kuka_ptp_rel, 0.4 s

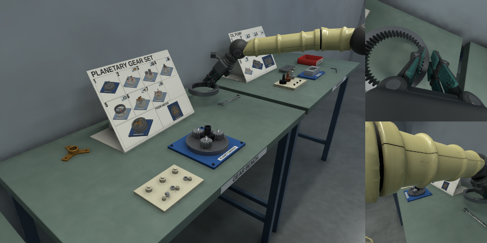R joints 115 55 54 76 91 43 24, 987 -543 85, 63 -3 -77, -1 -100 3, 17. Torso joints 537. Base. Camera 292 634 530, 53 -72 -44, -81 -59 0

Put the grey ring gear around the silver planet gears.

PTP_REL {A1 4.90, A2 4.18, A3 0.56, A4 11.04, A5 -3.63, A6 3.38, A7 3.08}
GRIP(0.0)
SET_base({forward 0.0, left 0.0, turn_left 0.05})
